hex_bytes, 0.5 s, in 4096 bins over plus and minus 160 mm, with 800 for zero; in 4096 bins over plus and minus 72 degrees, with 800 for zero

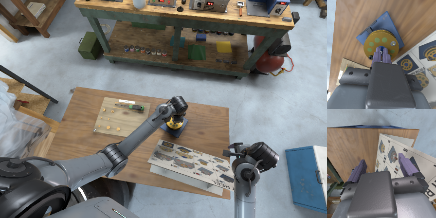R 330 713 39, 0 100 0, 5 0 -100, 94. L 70 817 265, 0 100 0, 21 0 -98, 8. Base. Camera 912, 0 93 38, 100 0 0

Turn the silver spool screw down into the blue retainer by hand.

8008008008008008000008018068017FF802E16FFF800800800
